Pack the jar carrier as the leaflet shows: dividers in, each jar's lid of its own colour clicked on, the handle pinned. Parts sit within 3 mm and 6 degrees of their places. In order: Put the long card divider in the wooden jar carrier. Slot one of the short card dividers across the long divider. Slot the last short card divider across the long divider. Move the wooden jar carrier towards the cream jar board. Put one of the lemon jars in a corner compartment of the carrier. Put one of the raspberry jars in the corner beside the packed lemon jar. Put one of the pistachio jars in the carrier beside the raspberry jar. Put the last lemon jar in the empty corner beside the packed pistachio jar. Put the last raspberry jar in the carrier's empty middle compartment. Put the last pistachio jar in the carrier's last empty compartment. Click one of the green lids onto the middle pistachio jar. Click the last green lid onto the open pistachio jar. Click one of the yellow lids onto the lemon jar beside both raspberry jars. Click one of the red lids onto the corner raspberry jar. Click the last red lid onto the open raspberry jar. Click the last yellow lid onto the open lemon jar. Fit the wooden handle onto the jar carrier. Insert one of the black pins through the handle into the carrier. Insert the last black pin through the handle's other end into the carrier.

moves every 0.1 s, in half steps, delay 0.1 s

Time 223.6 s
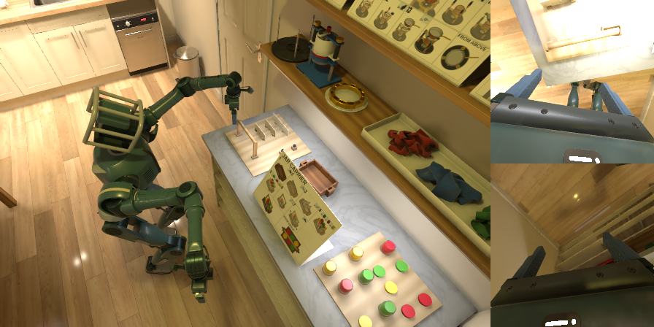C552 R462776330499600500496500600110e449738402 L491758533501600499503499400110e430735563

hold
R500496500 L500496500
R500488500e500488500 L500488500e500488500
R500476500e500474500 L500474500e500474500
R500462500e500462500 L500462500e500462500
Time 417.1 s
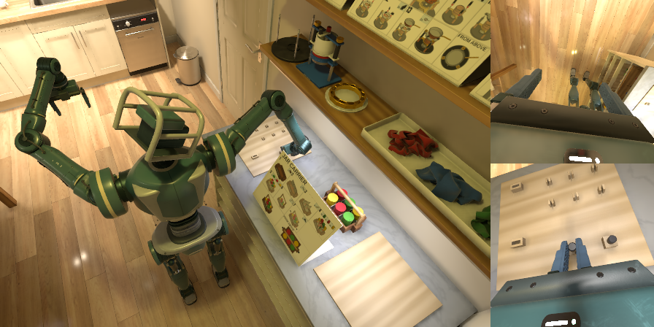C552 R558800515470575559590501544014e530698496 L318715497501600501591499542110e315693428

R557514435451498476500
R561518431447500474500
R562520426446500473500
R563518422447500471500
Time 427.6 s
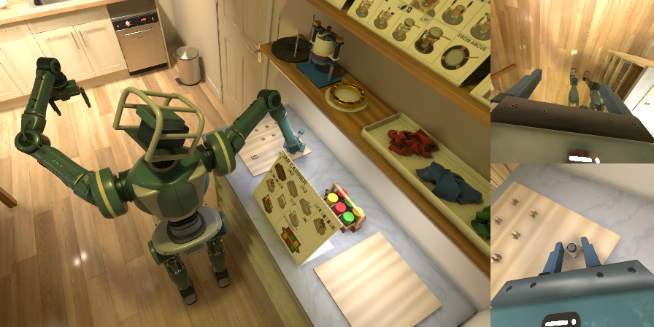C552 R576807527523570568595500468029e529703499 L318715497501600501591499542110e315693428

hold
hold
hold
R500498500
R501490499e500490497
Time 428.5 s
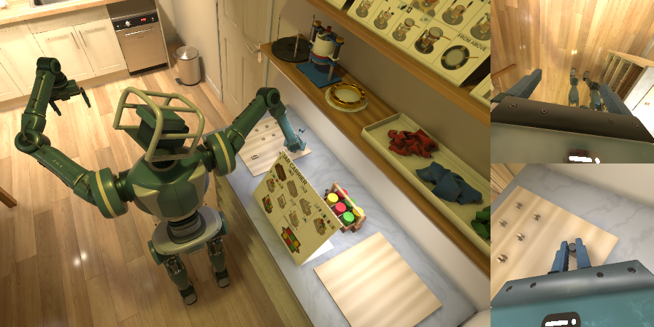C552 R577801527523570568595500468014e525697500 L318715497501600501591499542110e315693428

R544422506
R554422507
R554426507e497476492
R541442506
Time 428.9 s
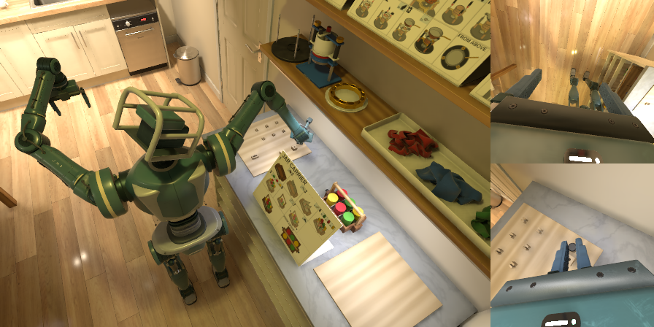C552 R584787528523570568595500468014e522693500 L318715497501600501591499542110e315693428

R526464502
R513484501
hold
hold
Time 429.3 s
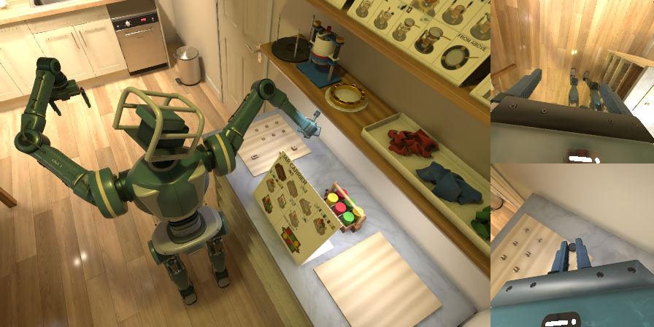C552 R591778528523570568595500468014e522690499 L318715497501600501591499542110e315693428

hold
B498500500
B492500500
B483500500
B473499499
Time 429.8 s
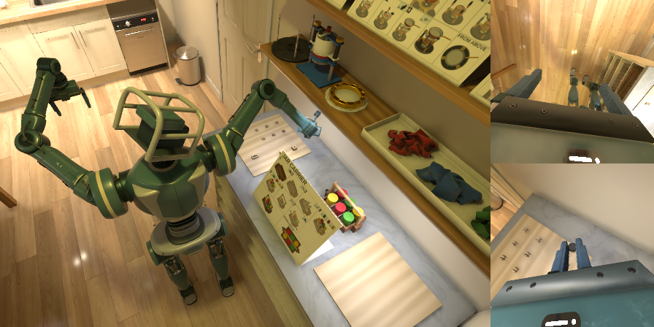C552 R591778527523570567595500468014e523690496 L318716495501600501591499542110e316693425

B464499499
B456499499
B450500499
B443499498
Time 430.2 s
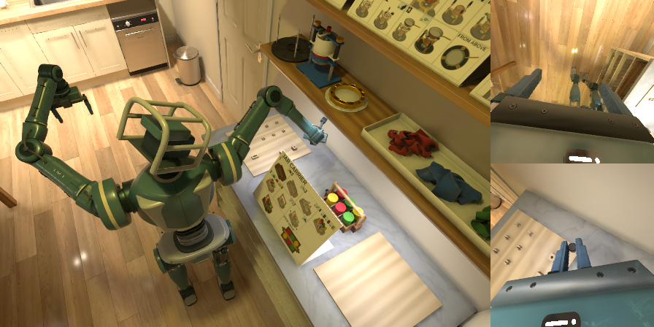C552 R599778512523570567595500468014e531690480 L326715481501600501591499542110e324693410

B438499498
B434499498
B431499499
B428499499
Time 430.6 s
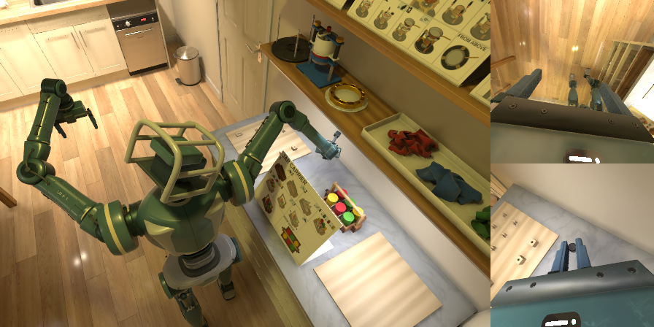C552 R611778487523570567594500467014e544690455 L338715458501600501591499541110e336693386

B427499498
B428499498
B430499498
B433499499
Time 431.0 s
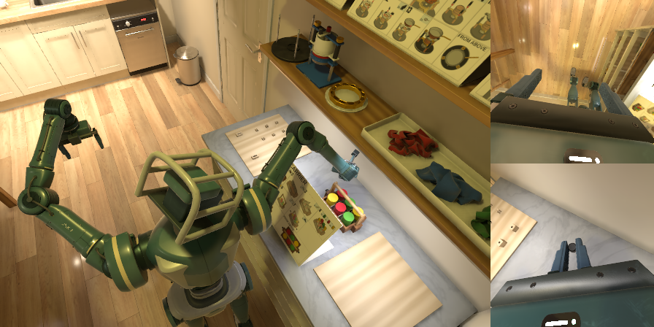C552 R625778459524570567594500467014e558690427 L352715430501600501591499541110e349693359

B438499498
B443499498
B448499499
B456499499
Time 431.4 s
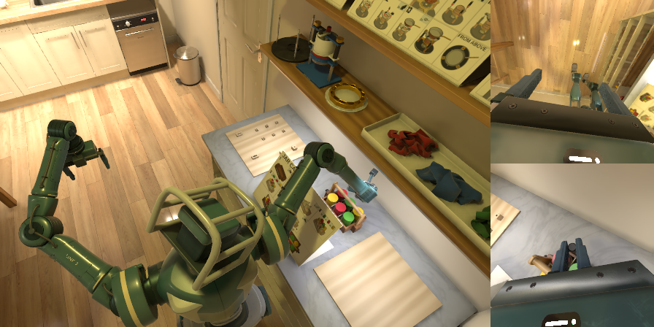C552 R637778435524570567594500466014e569690404 L363715408501600501591499540110e360693337

B464499499
B472500499
B481500500
B490500500
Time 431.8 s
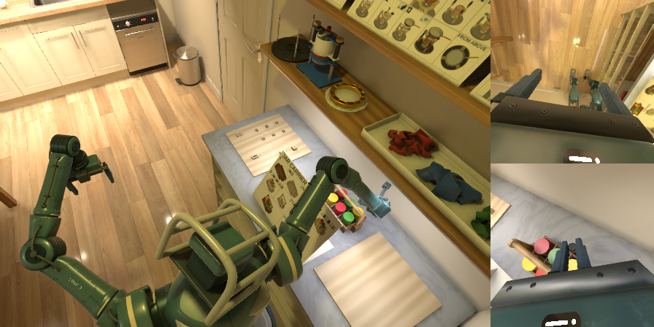C552 R643778421524570567594500466014e574690392 L370715395501600501592499540110e365693326

hold
hold
hold
hold
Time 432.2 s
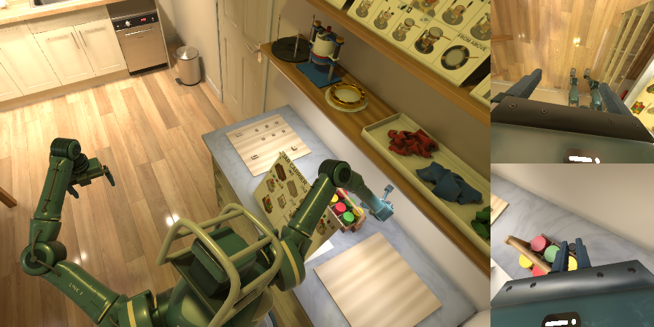C552 R644778420524570567594500466014e574690392 L370715394501600501592499540110e366693326

hold
hold
hold
R500496494500506506500
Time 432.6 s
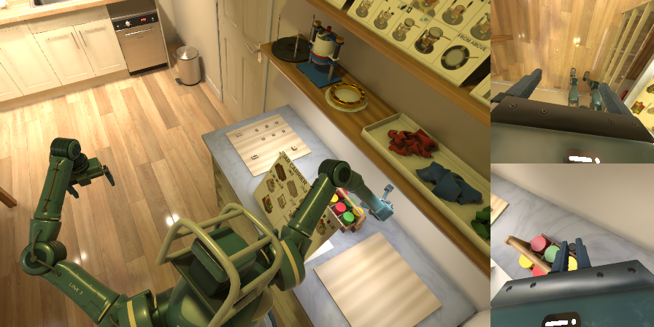C552 R644778420524570567594500466014e574690392 L370715394501600501592499540110e366693326

R501492487499512513500
R502486474498522526500
R501482463499530534500
R498486455497536538500
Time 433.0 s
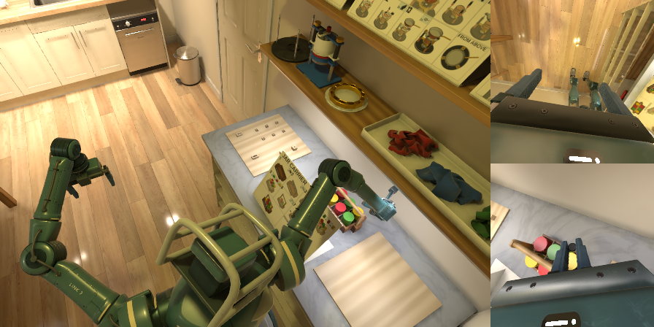C552 R644776415522574563587515453014e574688391 L370715394501600501592499540110e366693326

R499492450497538541500
R501498449496540543500
R505502447498540544500
R505502447499538543500
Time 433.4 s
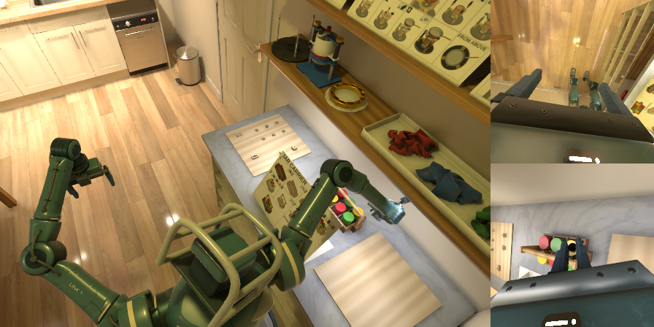C552 R644775404515581556562537430014e576687389 L370715394501600501592499540110e366693325

R504502449497538541500
R501506452496540543500
R498514458496540543500
R500526465499538543500
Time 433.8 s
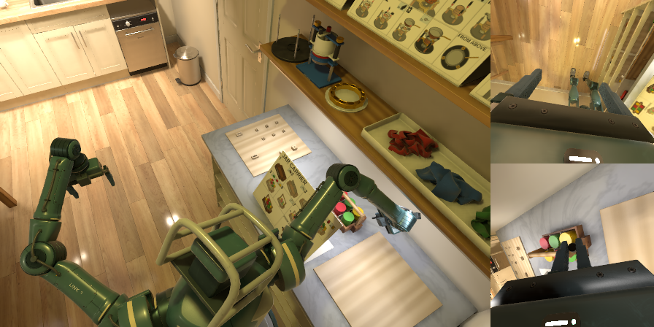C552 R645776394505585552526549417014e581690386 L370715394501600501592499540110e366693325

R499536472499538543500
R499544477497540541500
R498546482497540541500
R496546483497538541500
